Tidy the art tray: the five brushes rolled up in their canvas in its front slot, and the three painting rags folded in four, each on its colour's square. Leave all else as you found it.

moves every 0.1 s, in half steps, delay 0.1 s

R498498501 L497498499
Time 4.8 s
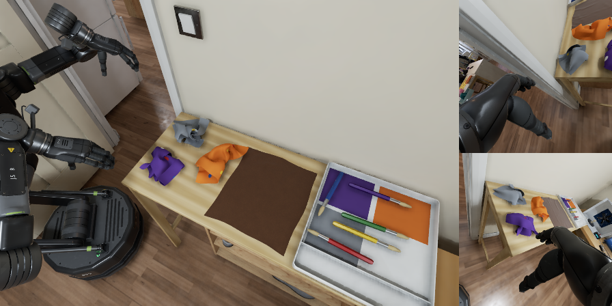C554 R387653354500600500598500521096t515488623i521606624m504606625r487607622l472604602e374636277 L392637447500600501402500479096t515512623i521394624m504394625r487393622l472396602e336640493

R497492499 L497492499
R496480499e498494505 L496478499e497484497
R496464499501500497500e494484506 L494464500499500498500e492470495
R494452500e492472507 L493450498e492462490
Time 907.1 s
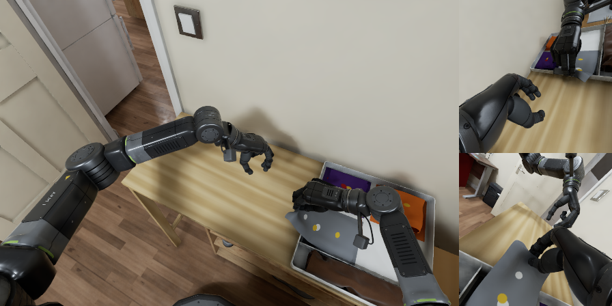C554 R544672325465592518418461541001t515537625i524554626m507553627r490543556l478542551e576627233 L514657348512598483406505466029t515476624i524432626m506431625r490460566l479461560e410625331

R497500499500502500500
hold
hold
hold
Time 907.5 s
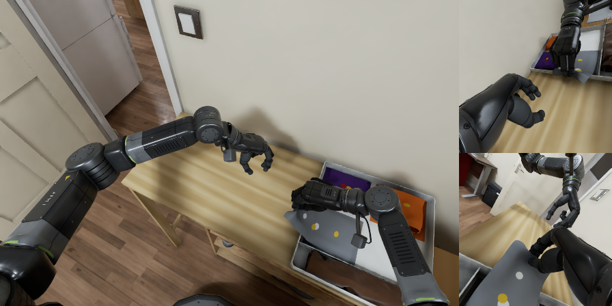C554 R543672325466592518418461542001t515537625i524554626m507553627r490543556l478542551e576626233 L514657348512598483406505466029t515476624i524432626m506431625r490460566l479461560e410625331

hold
R502498495501500502500
R510498492
R517500488503500503500
R521500486503498503500
R522500484501498504500
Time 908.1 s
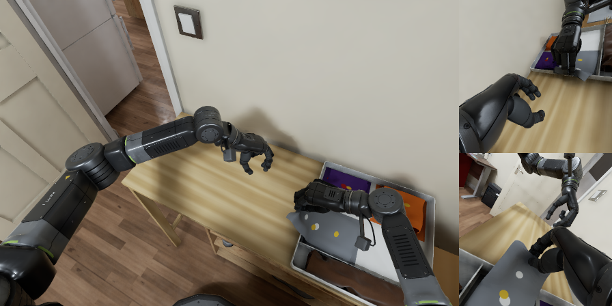C554 R545672324464591519419460542001t515537625i524554626m507553627r490543556l478542551e576627232 L514657348512598483406505466029t515476624i524432626m506431625r490460566l479461560e410625331

R522500484501500504500
R524502483501500504500
R526500482501500504500
R524502483501500504500
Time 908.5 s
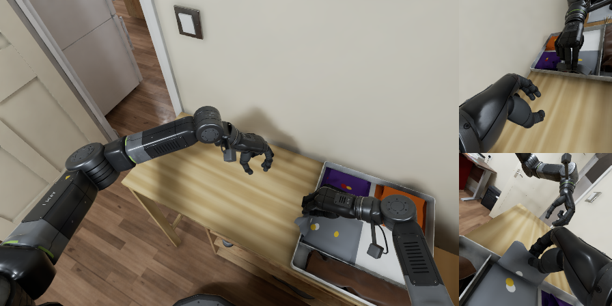C554 R551673320461590520420457541001t515537625i524554626m507553627r490543556l478542551e577628230 L514657348512598483406505466029t515476624i524432626m506431625r490460566l479461560e410625331

R524504483501500504500
R521506486
R521504486501500504500
R522504486
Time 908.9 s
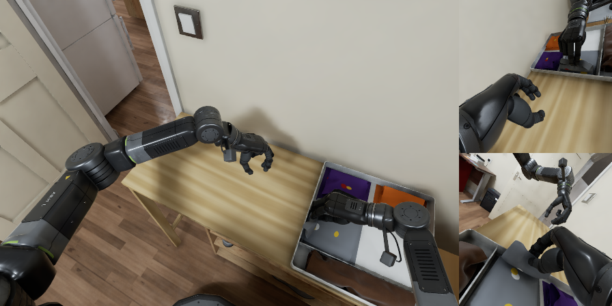C554 R556674317459589521421454540001t515537625i524554626m507553627r490543556l478542551e577629228 L514657348512598483406505466029t515476624i524432626m506431625r490460566l479461560e410625331

R524504485501500502500e502498499
R522504486503500501500e502496499
R520504484503500503500
R520506484501500504500
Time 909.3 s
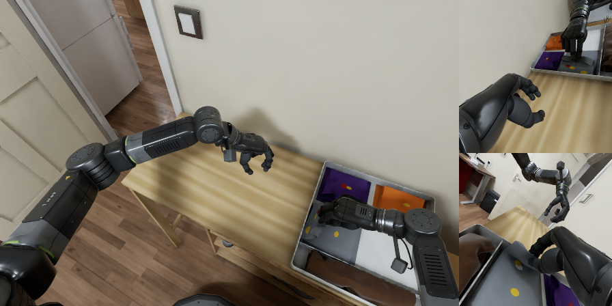C554 R562675314457588522422452539001t515537625i524554626m507553627r490543556l478542551e577630227 L514657348512598483406505466029t515476624i524432626m506431625r490460566l479461560e410625331

R521508486501500504500
R519510487501502504500
R518512485501502504500e494516500
R521510486e491516503
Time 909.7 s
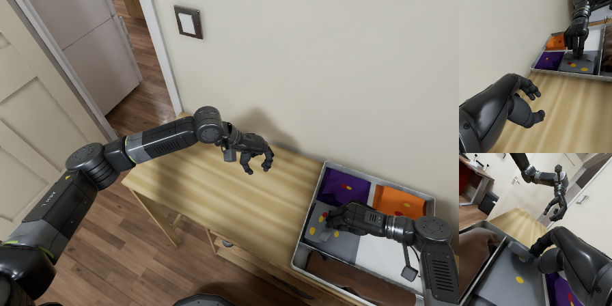C554 R566677312454586523424449539001t515537625i524554626m507553627r490543556l478542551e577631227 L514657348512598483406505466029t515476624i524432626m506431625r490460566l479461560e410625331

R517508488503500501500e494510506
R510504492503500501500
R504504494501500502500
R501500497
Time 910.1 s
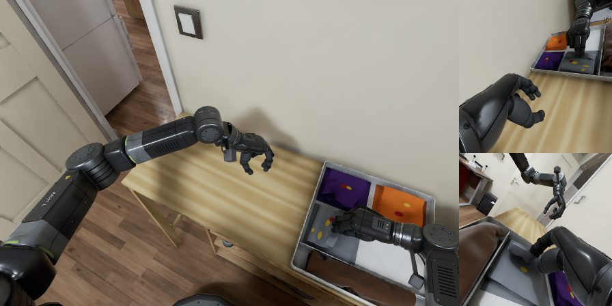C554 R570680309453585525425447539001t515537625i524554626m507553627r490543556l478542551e576633227 L514657348512598483406505466029t515476624i524432626m506431625r490460566l479461560e410625331

hold
hold
R497498499
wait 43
R502500495503504503500
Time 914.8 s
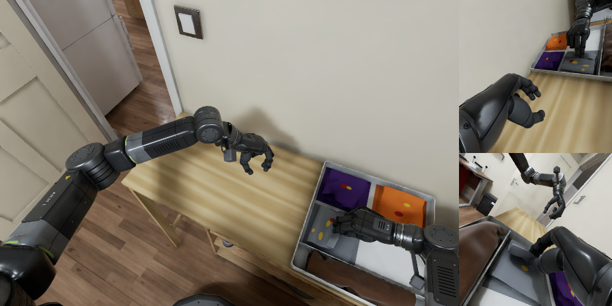C554 R571680309453585525425447539001t515537625i524553626m507553627r490543556l478542551e576634228 L514657348512598483406505466029t515476624i524432626m506431625r490460566l479461560e410625331

R507502491508508504500
R509504490510508505500
R507502491510506505500e496518489
Re495514493
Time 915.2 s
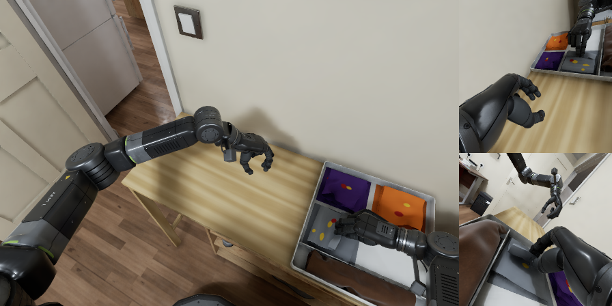C554 R573681308452582531428443539001t515537625i524553626m507553627r490543556l478542551e576635225 L514657348512598483406505466029t515476624i524432626m506431625r490460566l479461560e410625331

R499498498
hold
hold
hold
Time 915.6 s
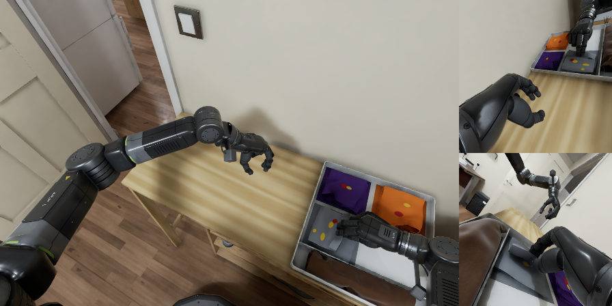C554 R573681308451581533429441539001t515537625i524553626m507553627r490543556l478542551e575637224 L514657348512598483406505466029t515476624i524432626m506431625r490460566l479461560e410625331

hold
Rt501510497i499497498m499496497r500499502l500499501
Rt501499499i500505499m499505498r500499503l501498505
Rt500492499i500513500m499511498r500498508l500499506
Rt500490500i500511500m500511499r500499505l501498507
Rt500491500i500508500
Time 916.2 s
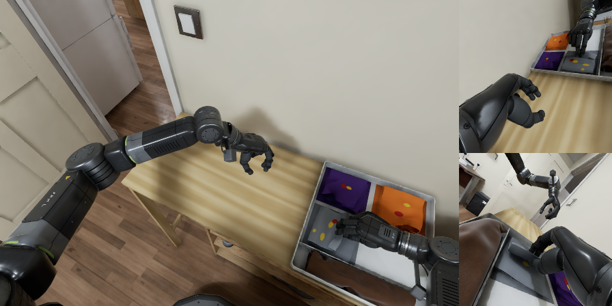C554 R573681308451581533429441539008t515536624i524559625m506558625r490541560l478540555e575637224 L514657348512598483406505466029t515476624i524432626m506431625r490460566l479461560e410625331

Rt500496500i500502500m500503500r500500502
Rl500500501
Rt500501500i500499500r500500502
R502496495501502497500r500500502
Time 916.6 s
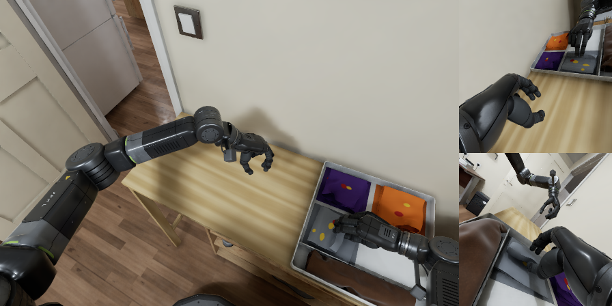C554 R573681308451581533429441539023t515528624i524566626m506566625r490541564l479539559e575637224 L514657348512598483406505466029t515476624i524432626m506431625r490460566l479461560e410625331

R507496491501504497500
R513496489503506497500r500499501
R517494488502506495500
R520494484502504495500
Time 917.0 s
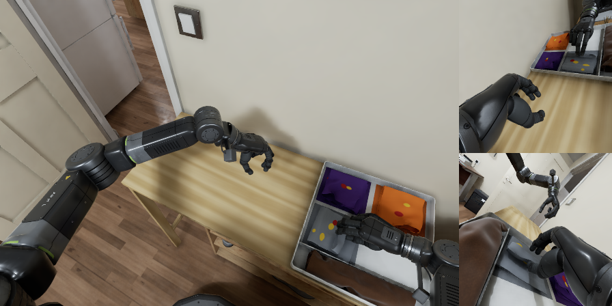C554 R575681306453581535429442540022t515528625i524565626m506566625r490541566l479539559e576637221 L514657348512598483406505466029t515476624i524432626m506431625r490460566l479461560e410625331

R520496484501504496500
R521498486
R521496486501502496500
R519494487501502496500
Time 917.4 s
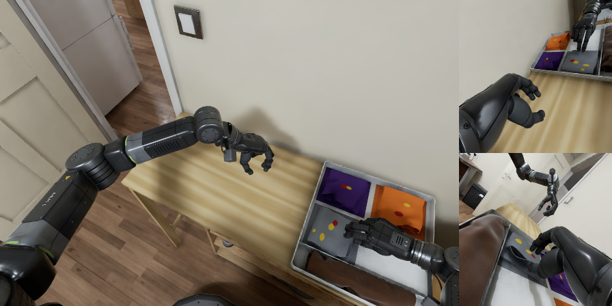C554 R581681303457582537429444542022t515528625i524565626m506566625r490540566l479539559e577636219 L514657348512598483406505466029t515476624i524432626m506431625r490460566l479461560e410625331

R518494485500504494500
R517490488497504492500
R515486488495504491500
R513484489495504491500
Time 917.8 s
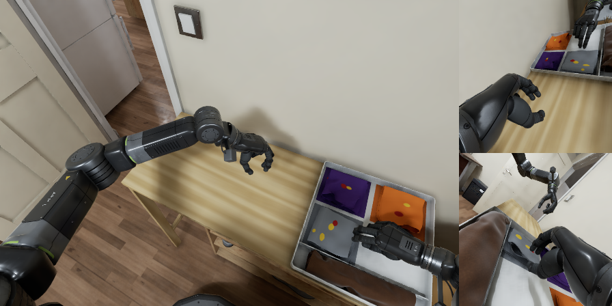C554 R585680301461584537427447544022t515528625i524565626m506566625r490540566l479539559e579634216 L514657348512598483406505466029t515476624i524432626m506431625r490460566l479461560e410625331

R512486491495504491500
R510486492495502493500
R505488496498502494500
hold
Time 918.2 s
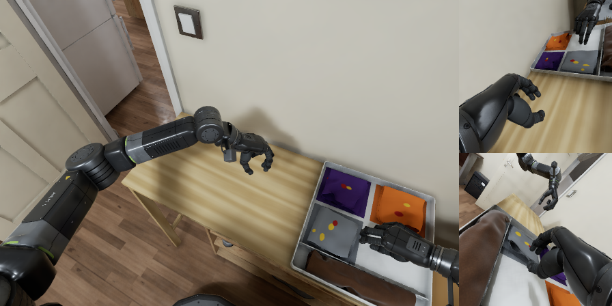C554 R589678299467588535426453548022t515528625i524565626m506566625r490540566l479539559e580632213 L514657348512598483406505466029t515476624i524432626m506431625r490460566l479461560e410625331

hold
hold
R497490497495504498500
R499480496489510493500
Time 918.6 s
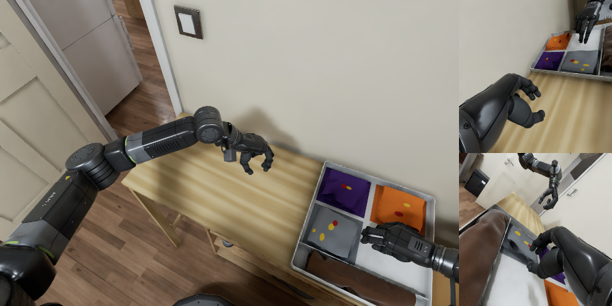C554 R589677299469588535425454548022t515528625i524565626m506566625r490540566l479539559e581631212 L514657348512598483406505466029t515476624i524432626m506431625r490460566l479461560e410625331

R501472496486516490500
R499466496483520489500
R499464498483520487500e513462470
R499464498482520485500
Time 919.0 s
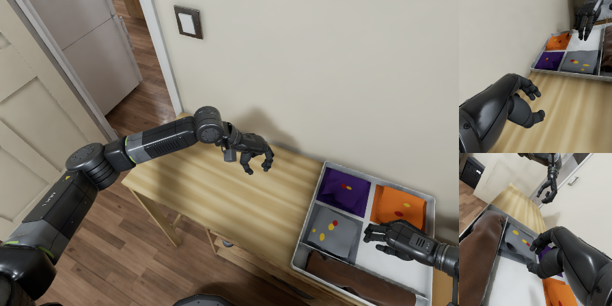C554 R590672298478593528429465561022t515528625i524565626m506566625r490540566l479539559e583627206 L514657348512598483406505466029t515476624i524432626m506431625r490460566l479461560e410625331

R499468496481524488500
R497472497484526491500
R493478498488526496500
R490484497489528498500
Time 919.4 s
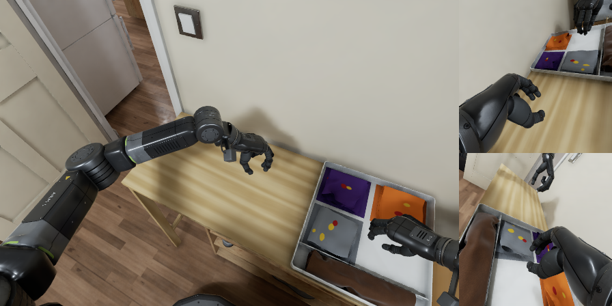C554 R591666297490598518438480576022t515528625i524565626m506566625r490540566l479539559e585619201 L514657348512598483406505466029t515476624i524432626m506431625r490460566l479461560e410625331

R489486500490530497500
R489488500490528497500
R489486500491530499500
R489486500491530499500
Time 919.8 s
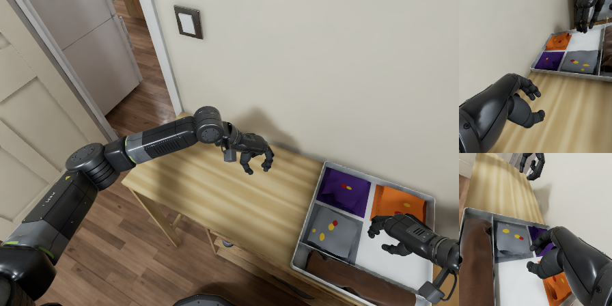C554 R589664297495599512455487589022t515528625i524565626m506566625r490540566l479539559e585616196 L514657348512598483406505466029t515476624i524432626m506431625r490460566l479461560e410625331

R490488497491528499500
R493490498491524499500
R493492498493518498500
R494492500495512498500
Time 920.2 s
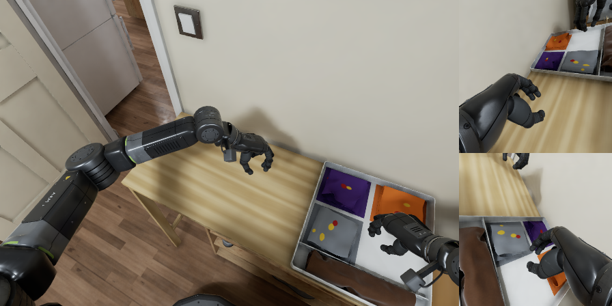C554 R588662296498600506475494597022t515528625i524565626m506566625r490540566l479539559e586614194 L514657348512598483406505466029t515476624i524432626m506431625r490460566l479461560e410625331

R496496499497508499500
hold
hold
hold
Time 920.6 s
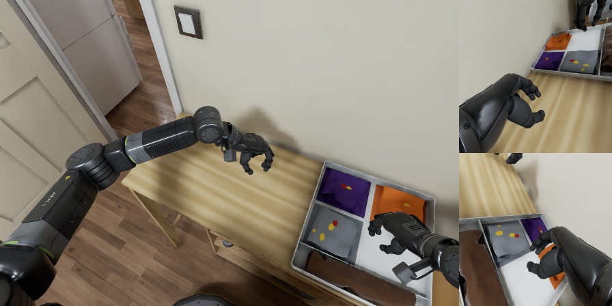C554 R588661296499600504481496598022t515528625i524565626m506566625r490540566l479539559e586613194 L514657348512598483406505466029t515476624i524432626m506431625r490460566l479461560e410625331

R509490484t500494500i500505500m500505500 L486494497500498500500t500506500i500494500m500495500
R525482470498500501500t500489500i500511500m500511500 L472488493501494502500t500511500i500488500m500489500
R541474453498502501500t500484500i500516500m500515500 L456482490501490502500t500516501i500484500m500484500
R550470444497504499500t500482500i500517500m500517500 L445478490501488502500t500518500i500482499m500482500
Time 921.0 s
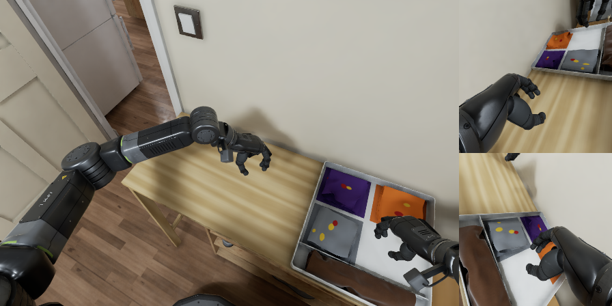C554 R591659292499600503481497598036t515521625i524573626m506573625r490540566l479539559e586612192 L510655347511598483407505464044t515483624i524423626m506423625r490460566l479461560e408624332

R553468440497504499500t500482500i500518500m500518500 L442478491501486502500t500518500i500482500m500482500
R552466443499504498500t500482500i500518500m500518500 L443476491499486503500t500518499i500485500m500483500
R552466443498504501500t500482499i500517499m500518500 L445476490499486504500t500516499i500488500m500485500
R550468444498504501500t500486498i500512498m500514500 L445476488499488504500i500493499
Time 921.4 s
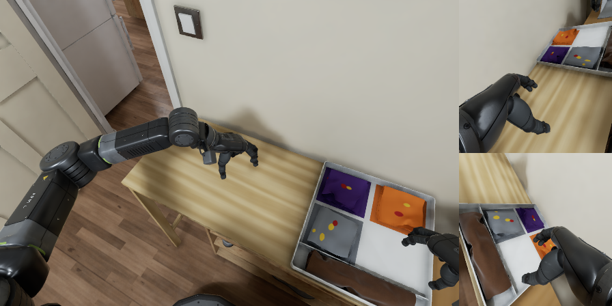C554 R603653279499600502484498599082t515499625i524596626m506595625r490540566l479539559e585609183 L499651345512598485411503454089t515505624i524401626m506401626r490460566l479461560e396623332

R551466446497504499500i500507498 L445476488499488503500i500494498
R551466446497504499500i500503499 L445474488501488502500t500502500i500497499
R547468449 L449478489501488504500
R542472453498502501500 L454480491499490504500
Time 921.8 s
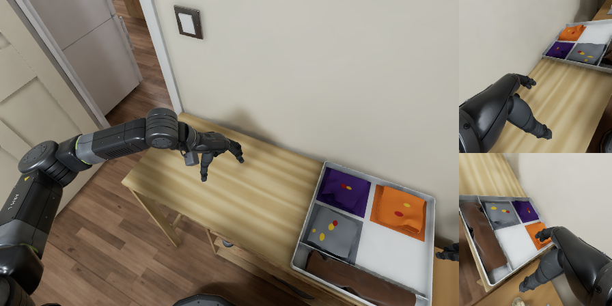C554 R615646268499600501487499599096t515488623i524606624m506606625r490540566l479539559e583607178 L487646342511598486416502446096t515513623i524394624m506394626r490460566l479461560e386620330

R534478464497504499500 L466486493499492503500
R521486475 L475488494500494500500
R509492488 L484494497
R501496496
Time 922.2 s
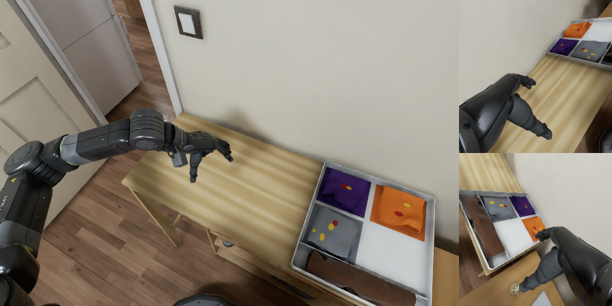C554 R622643261500600500489500599096t515488623i524606624m506606625r490540566l479539559e583606176 L481643341511599487419501441096t515513623i524394624m506394626r490460566l479461560e380618329

hold
hold
hold
hold
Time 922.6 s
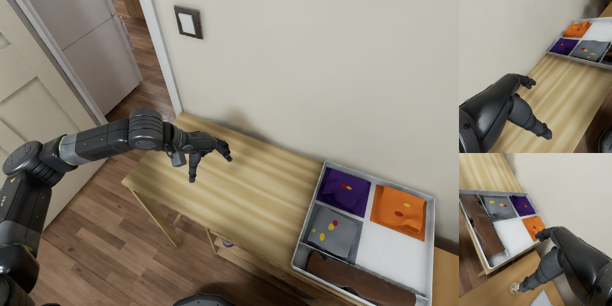C554 R622643260500600500489500599096t515488623i524606624m506606625r490540566l479539559e583605176 L481643341510599487419501441096t515513623i524394624m506394626r490460566l479461560e380618329

hold
hold
hold
hold
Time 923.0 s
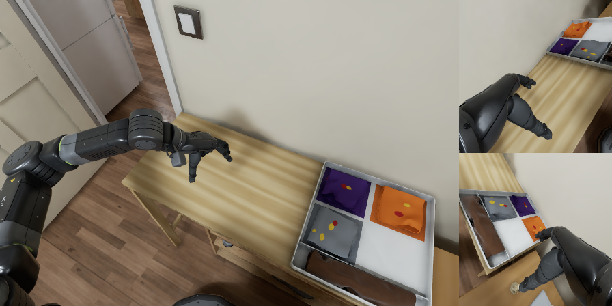C554 R622643260500600500489500599096t515488623i524606624m506606625r490540566l479539559e583605176 L481643341510599487419501441096t515513623i524394624m506394626r490460566l479461560e380618329

hold
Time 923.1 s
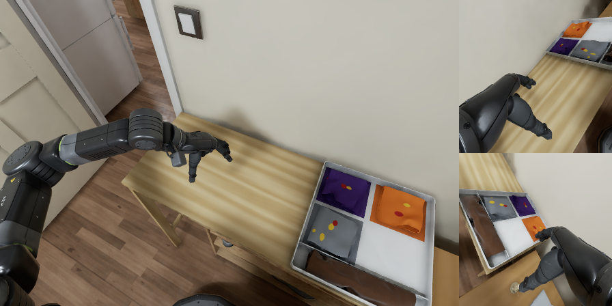C554 R622643260500600500489500599096t515488623i524606624m506606625r490540566l479539559e583605176 L481643341510599487419501441096t515513623i524394624m506394626r490460566l479461560e380618329

hold
hold
hold
hold
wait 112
done
